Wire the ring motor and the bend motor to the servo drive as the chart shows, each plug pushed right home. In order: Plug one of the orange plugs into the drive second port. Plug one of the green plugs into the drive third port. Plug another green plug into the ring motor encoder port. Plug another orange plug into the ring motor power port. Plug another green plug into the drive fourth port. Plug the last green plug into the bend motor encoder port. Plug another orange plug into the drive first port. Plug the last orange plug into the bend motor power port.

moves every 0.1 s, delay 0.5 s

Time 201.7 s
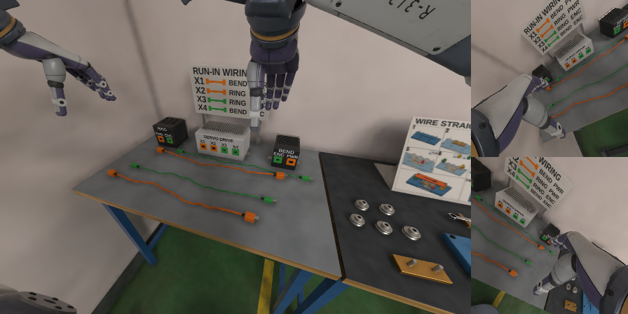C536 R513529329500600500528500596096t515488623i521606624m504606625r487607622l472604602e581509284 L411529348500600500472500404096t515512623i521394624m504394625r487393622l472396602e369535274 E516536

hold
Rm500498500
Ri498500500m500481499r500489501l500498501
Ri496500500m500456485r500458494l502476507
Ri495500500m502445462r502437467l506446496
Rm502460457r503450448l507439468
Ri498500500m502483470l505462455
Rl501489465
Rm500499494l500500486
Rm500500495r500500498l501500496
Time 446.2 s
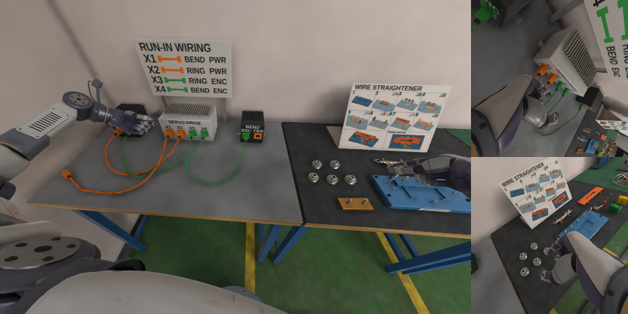C546 R608580319454571553586521547023t515520624i515573625m506543574r490540566l478539560e639563208 L416591390598520501516422439024t515480624i515426626m506457574r490459566l479462559e372565290 E517546

Re500497499 L475514493530515519500e500518486
L470515492529514521500
L465514491528512522500e499516482
L460515489527511524500
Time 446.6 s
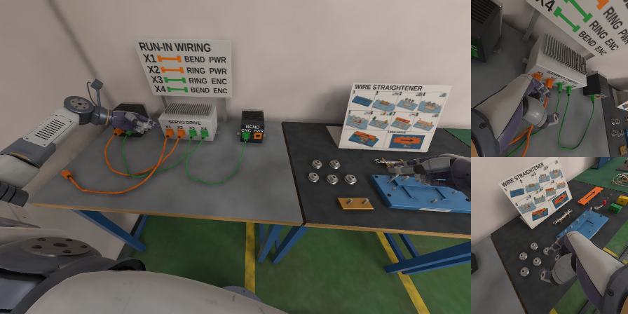C546 R608580319454571553586521547023t515520624i515573625m506543574r490540566l478539560e639563208 L414595388590541488508457410024t515480624i515426626m506457574r490459566l479462559e373572289 E517546

L455514487525510525500
L451512485523508526500e497511477
L448511483521507528500
L446509480519507529500e497507475
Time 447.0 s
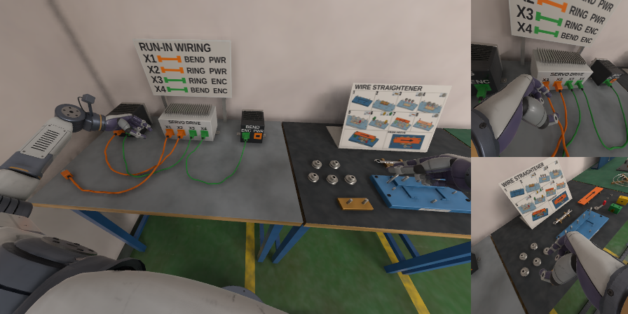C546 R608580319454571553586521547023t515520624i515573625m506543574r490540566l478539560e639563207 L404602385573568493493498400024t515480624i515426626m506457574r490459566l479462559e373580283 E517546

L445505479516506529500e497504476
L445502477514505528500e496502476
L447500476512505528500e497502476
L449498475510504527500e497500477
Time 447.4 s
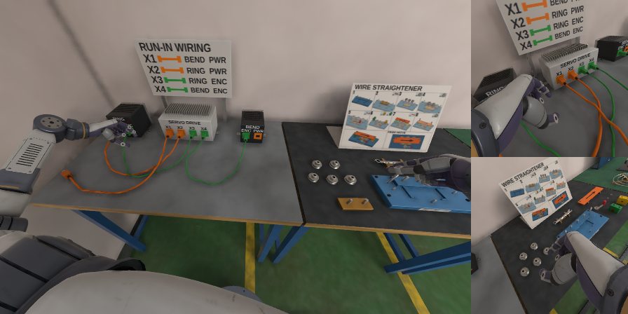C546 R608580319454571553586521547023t515520624i515573625m506543574r490540566l478539560e639563207 L386608381547587513476527407024t515480624i515426626m506457574r490459566l479462559e372586275 E517546

L451495475508503526500
L456493475506503524500e498498480
L461492477504503522500
L465492478503502520500e498495484
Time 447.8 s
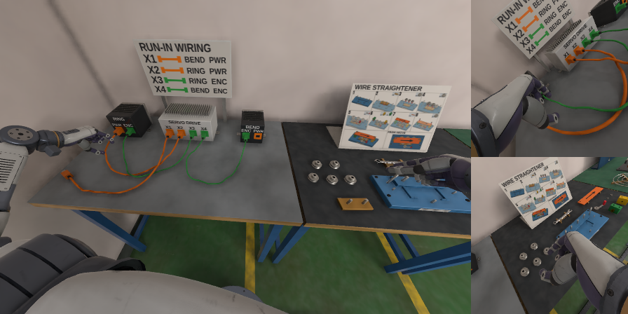C546 R608580319454571553586521547023t515520624i515573625m506543574r490540566l478539560e639563207 L362611373512594533455535417024t515480624i515426626m506457574r490459566l479462559e371589265 E517546

L470491481502501517500
L475492483502501514500
L482494487501501511500e499497491
L487496491500501508500
